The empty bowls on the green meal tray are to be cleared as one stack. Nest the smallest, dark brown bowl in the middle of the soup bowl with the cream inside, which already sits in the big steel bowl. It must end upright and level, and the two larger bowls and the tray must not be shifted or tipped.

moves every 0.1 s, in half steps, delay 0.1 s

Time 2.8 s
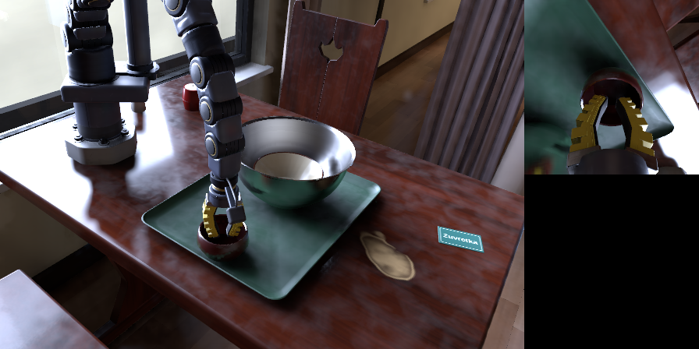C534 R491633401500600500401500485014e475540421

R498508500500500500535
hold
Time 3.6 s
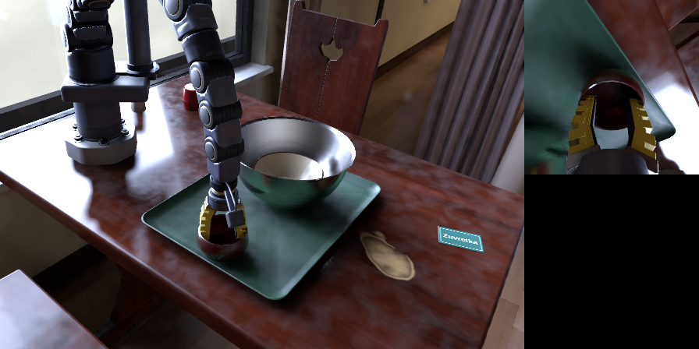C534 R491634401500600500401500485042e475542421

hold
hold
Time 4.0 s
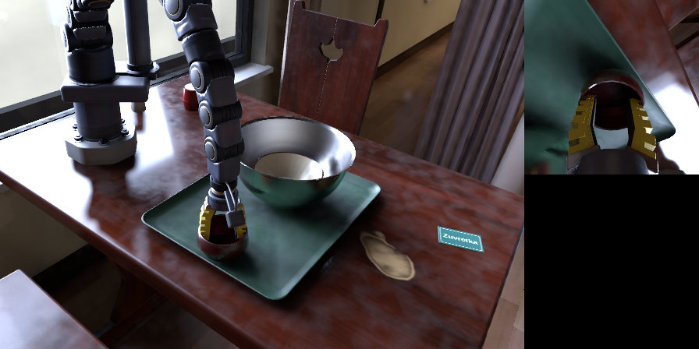C534 R491634401500600500401500485042e475542421

R504420503
R507398505
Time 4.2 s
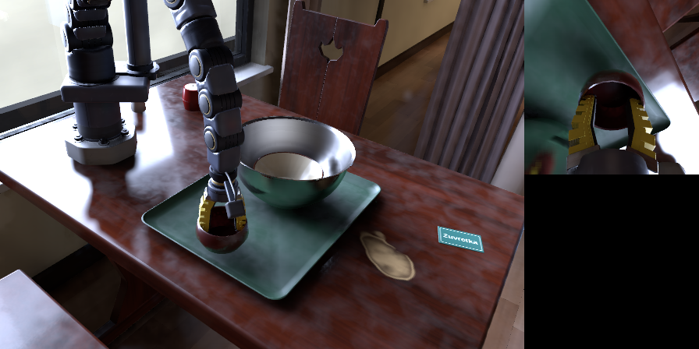C534 R491625401500600500401500485042e474534423

R512392514
R521392523
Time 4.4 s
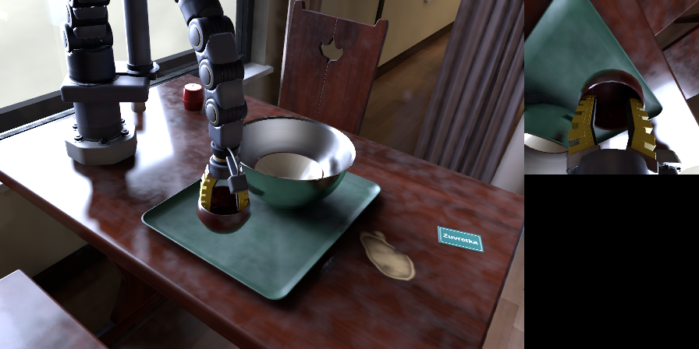C534 R492616402500600500401500485042e473529425

R532406543
R545424561
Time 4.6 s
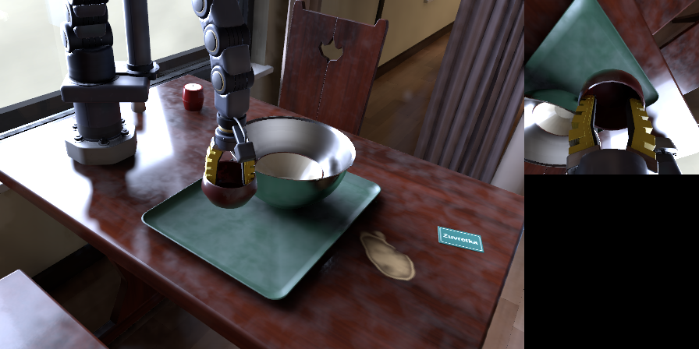C534 R496602407500600500401500485042e473518434

R553448577
R560474584
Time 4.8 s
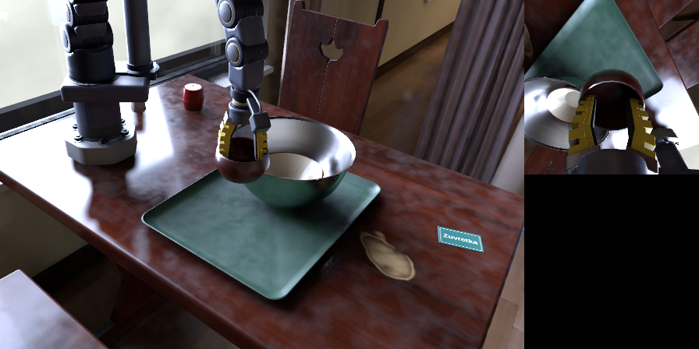C534 R500597413500600500401500485042e474515438

R562500588
R562516588
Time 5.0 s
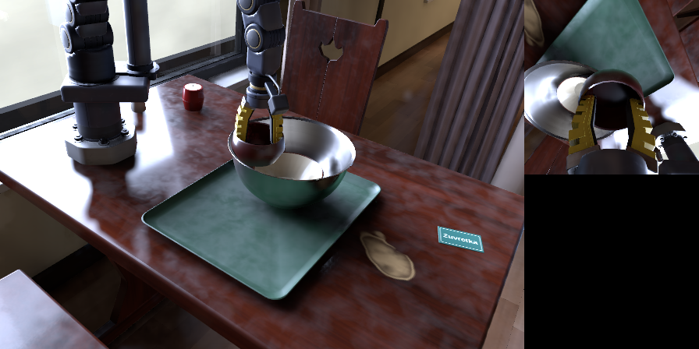C534 R507596422500600500401500485042e478513446

R558534585
R553550579
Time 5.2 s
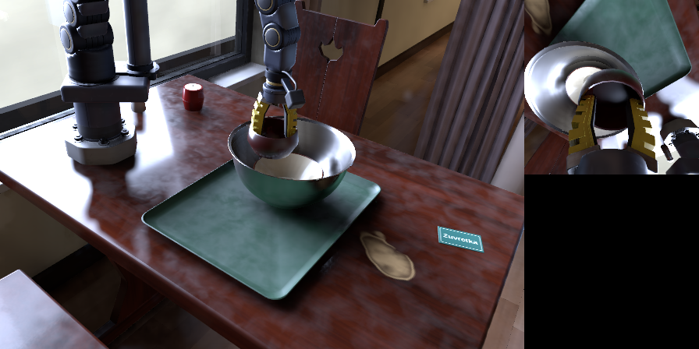C534 R513598432500600500401500485042e483515453

R543560563
R534562545
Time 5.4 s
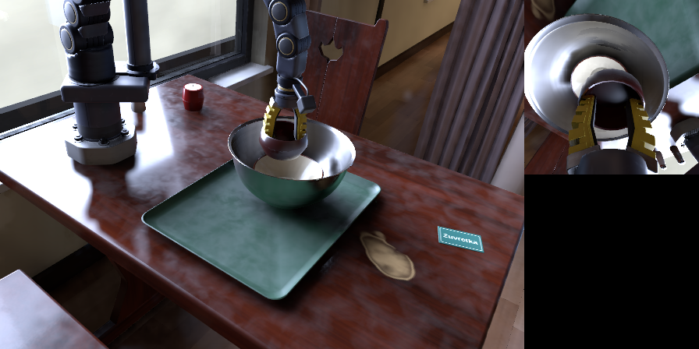C534 R519605440499600500401499485042e488520459

R522558528
R510548514
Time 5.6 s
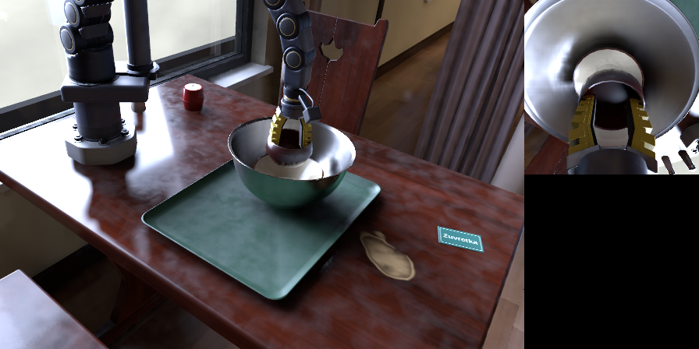C534 R522612445499600500401499485042e492525461

R503524505
R502506500
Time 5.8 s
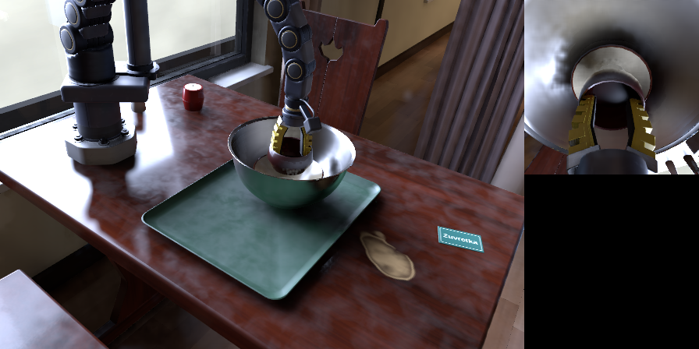C534 R523617446499600500401499485042e494530461

hold
hold
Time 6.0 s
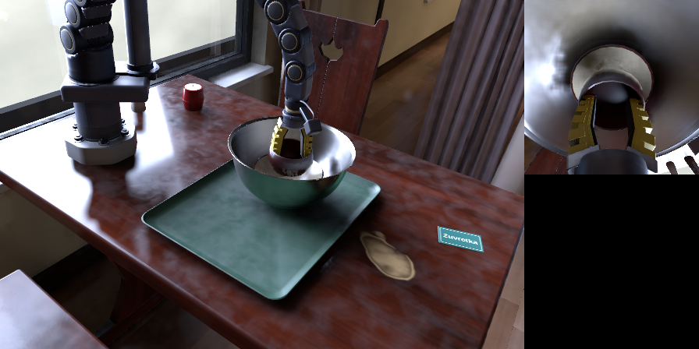C534 R523617446500600500401500485042e494530461

hold
hold
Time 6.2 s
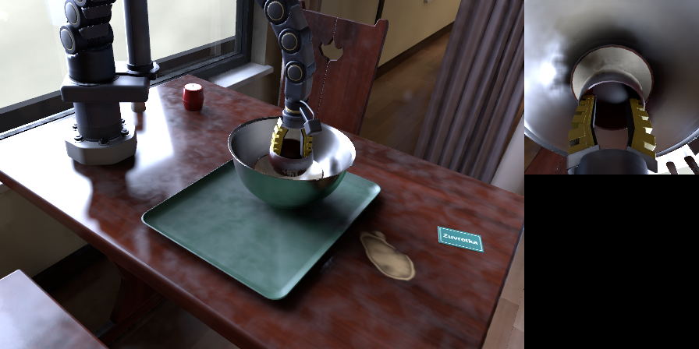C534 R523617446500600500401500485042e494530461

hold
hold
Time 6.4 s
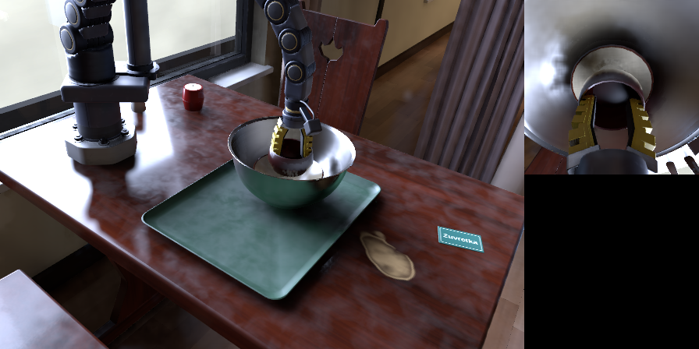C534 R523617446500600500401500485042e494530461

hold
hold
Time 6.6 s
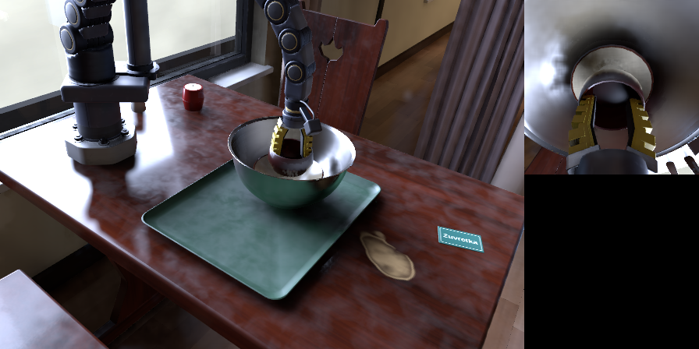C534 R523617446500600500401500485042e494530461

hold
hold
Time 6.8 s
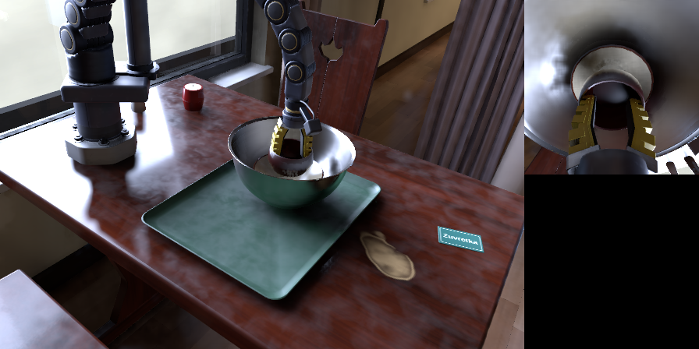C534 R523617446500600500401500485042e494530461

hold
hold
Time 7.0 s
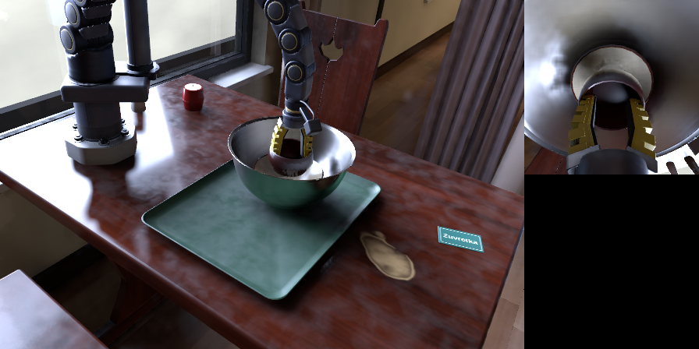C534 R523617446500600500401500485042e494530461

hold
hold
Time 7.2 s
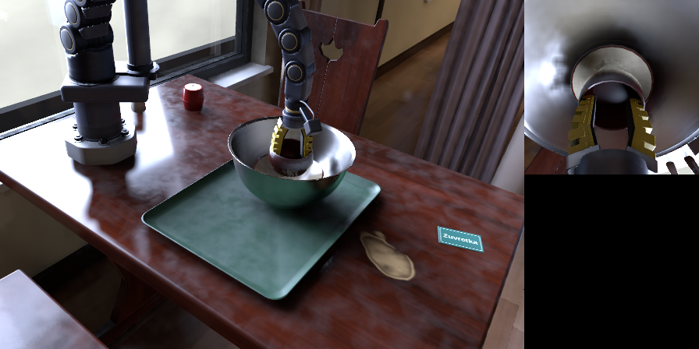C534 R523617446500600500401500485042e494530461

R498526500
R498552498
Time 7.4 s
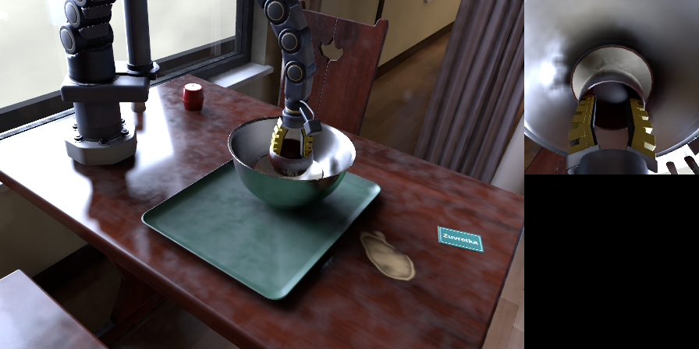C534 R523618446500600500401500485042e494530461

R498552498
R500538500
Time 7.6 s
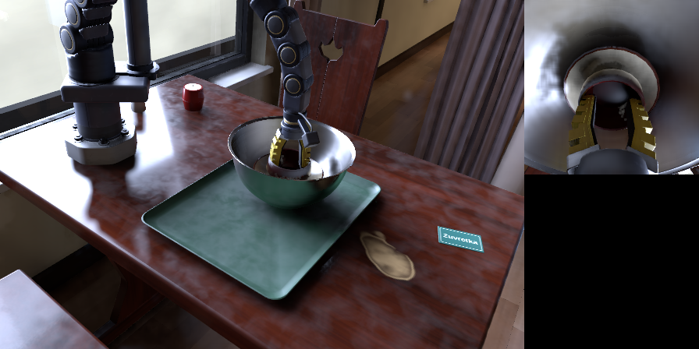C534 R523625446500600500401500485042e495535460

R500526500
R500516500
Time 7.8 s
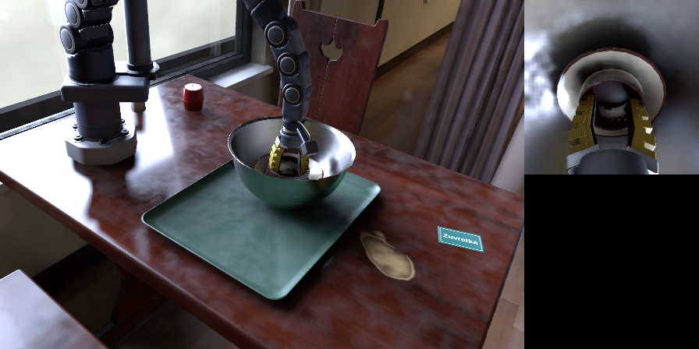C534 R523629446500600500401500485042e496538459

hold
hold
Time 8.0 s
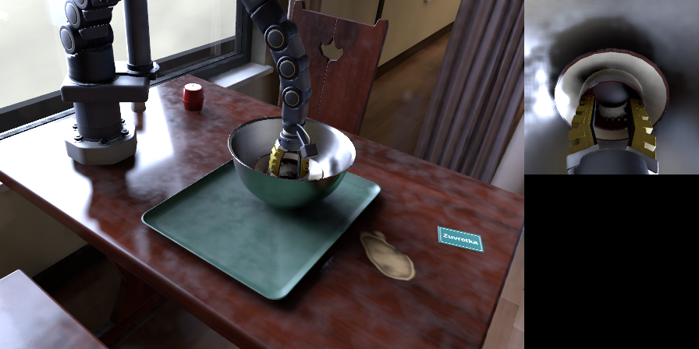C534 R523629446500600500401500485042e496540459

hold
hold
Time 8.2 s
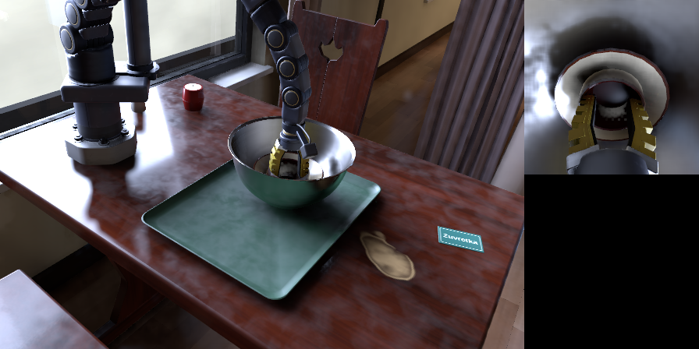C534 R523629446500600500401500485042e496540459

hold
hold
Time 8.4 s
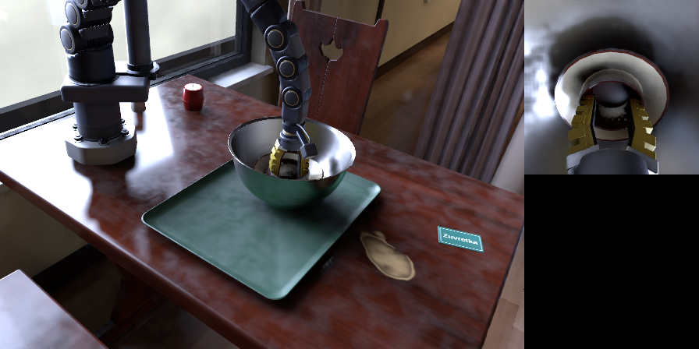C534 R523629446500600500401500485042e496540459

hold
R498504500502500500490
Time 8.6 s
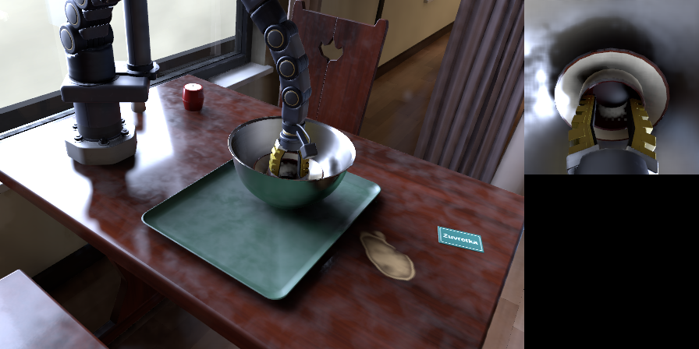C534 R523629446500600500401500485042e496540459

R498504500502500500490
R498504500500500502490
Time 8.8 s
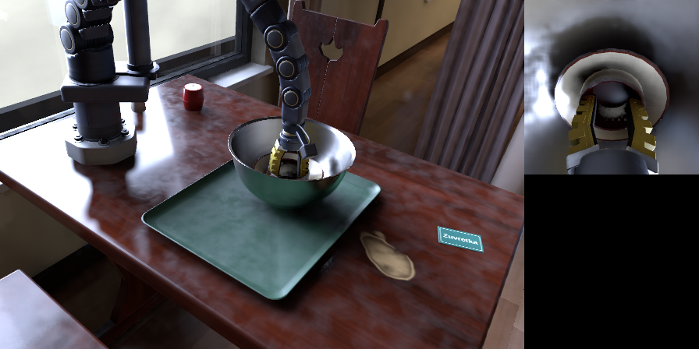C534 R523629445501600500401501485035e496540459

R500500500500500500481
hold
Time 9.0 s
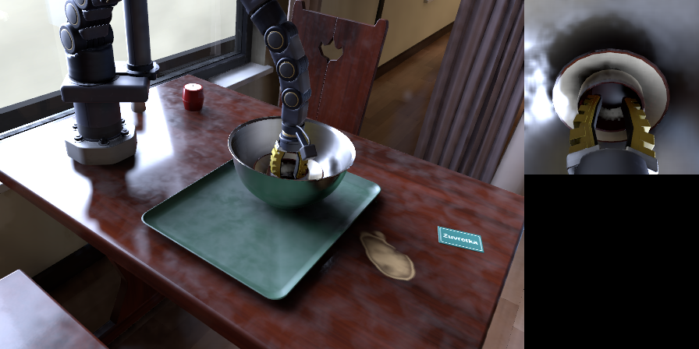C534 R523630445500600500401500485025e496540459

hold
R500490500
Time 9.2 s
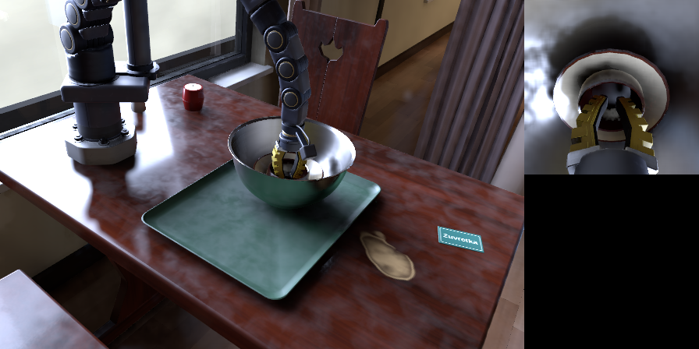C534 R523630445500600500401500485014e496540459

R500464500
R500438502
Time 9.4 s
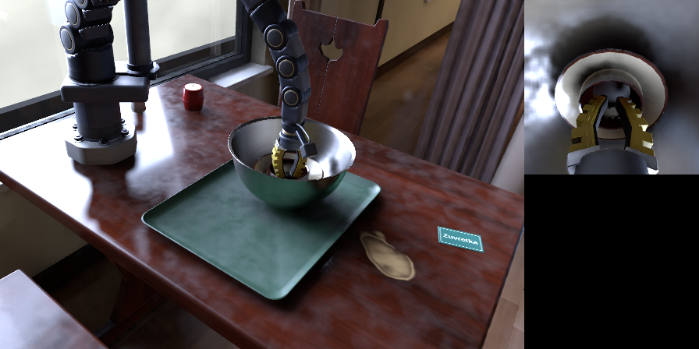C534 R523626445500600500401500485013e496537459

R500416500
R500400500500500502532
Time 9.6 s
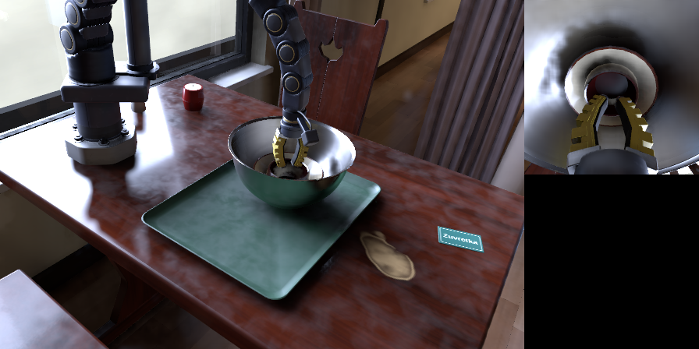C534 R523620446501600500401501485013e495534460

R500398502
R500400500500500500540
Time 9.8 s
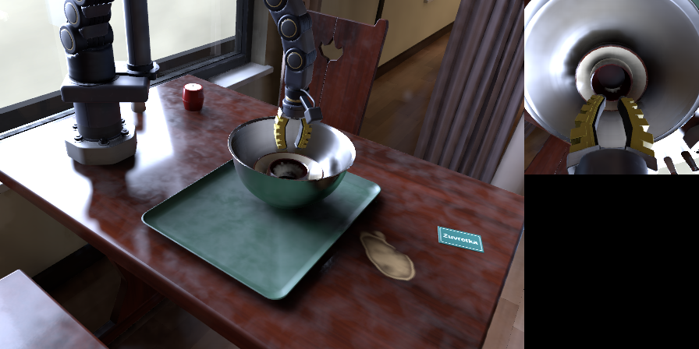C534 R523608446500600500401500485031e492526462

R500412500500500500540
R498432500500500500527
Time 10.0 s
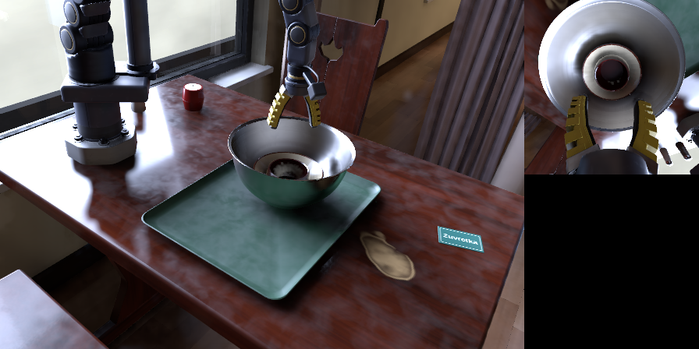C534 R523598446500600500401500485066e489519464

R498468500
R500492498
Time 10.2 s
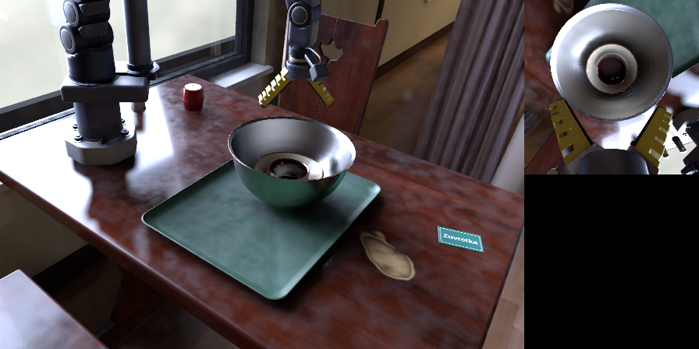C534 R522591446501600500401501485088e487514465

hold
hold
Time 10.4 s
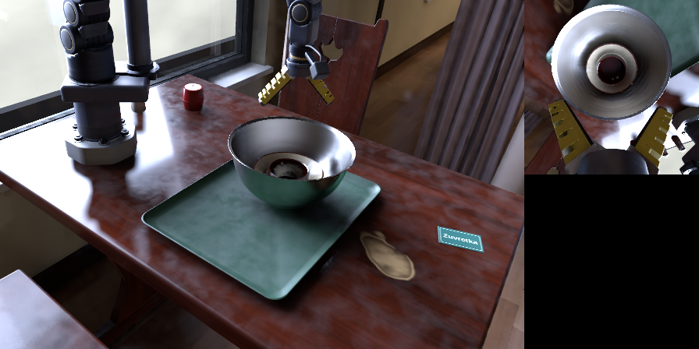C534 R523591445500600500401500485088e486513465

hold
hold
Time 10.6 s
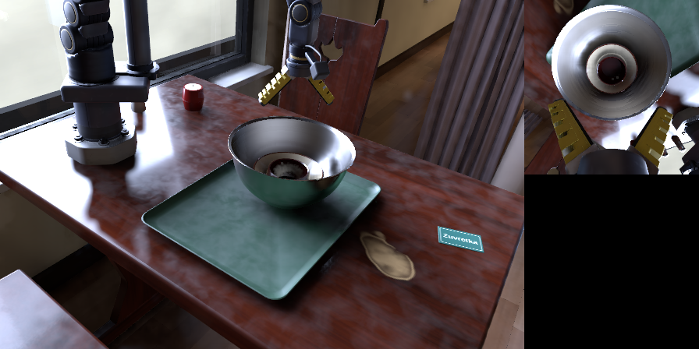C534 R523591445500600500401500485088e486513465

hold
hold
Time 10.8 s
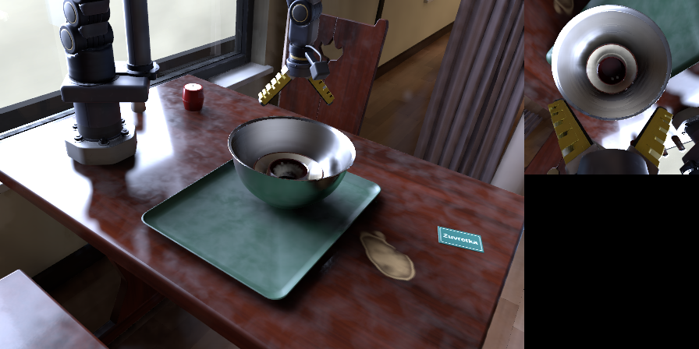C534 R523591445500600500401500485088e486513465

hold
hold
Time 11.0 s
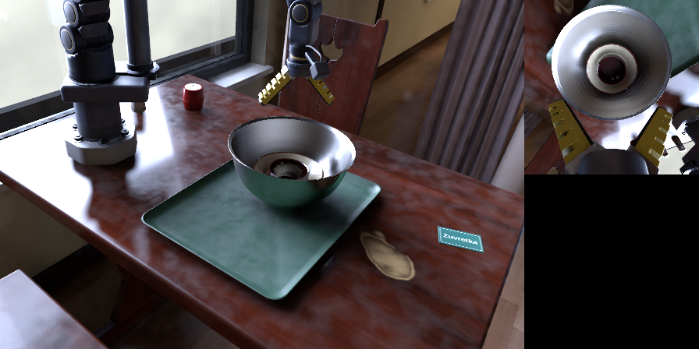C534 R523591445500600500401500485088e486513465

hold
hold
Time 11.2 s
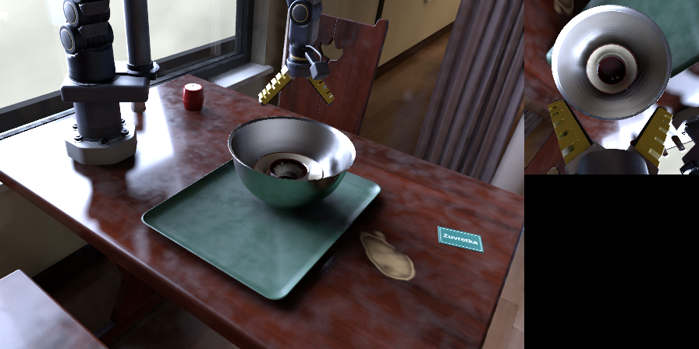C534 R523591445500600500401500485088e486513465

hold
hold
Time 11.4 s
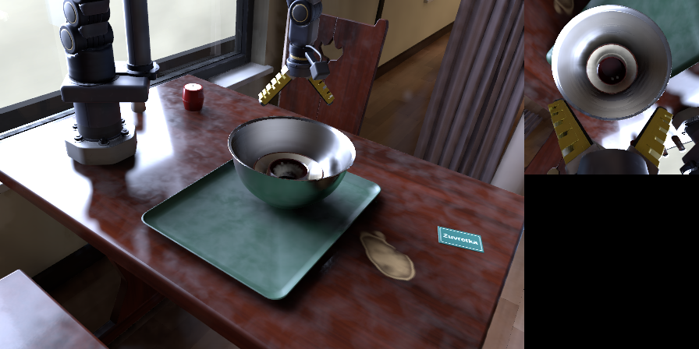C534 R523591445500600500401500485088e486513465

hold
hold
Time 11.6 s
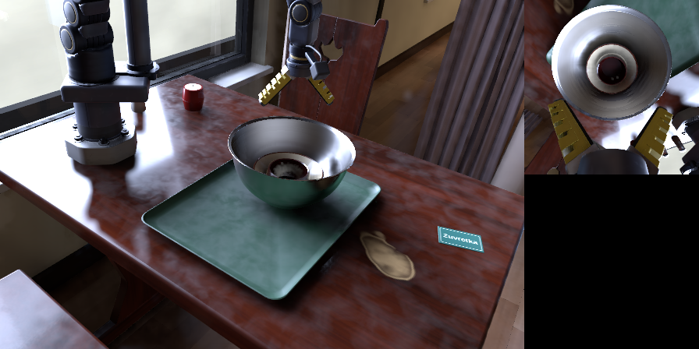C534 R523591445500600500401500485088e486513465

done
